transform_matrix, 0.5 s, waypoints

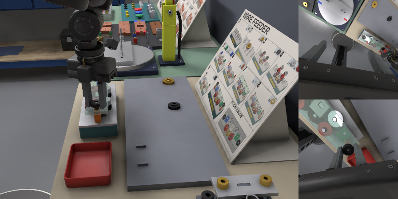R 346 -365 102, 1 0 -100, 75 -66 1, 29. L 457 -10 447, 0 0 -100, 0 -100 0, 110. Camera 196 -1110 504, 33 82 -47, 93 -38 -2
right matrix: 0.659 0.752 0.008 0.346 0.752 -0.659 0.000 -0.365 0.005 0.006 -1.000 0.102; gripper: 0.029
left matrix: 1.000 0.000 0.000 0.457 0.000 -1.000 0.001 -0.010 0.000 -0.001 -1.000 0.447; gripper: 0.110

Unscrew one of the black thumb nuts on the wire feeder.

right matrix: 0.517 0.856 0.007 0.346 0.856 -0.517 0.002 -0.365 0.006 0.005 -1.000 0.102; gripper: 0.026
left matrix: 1.000 0.000 -0.001 0.457 0.000 -1.000 0.001 -0.010 -0.001 -0.001 -1.000 0.447
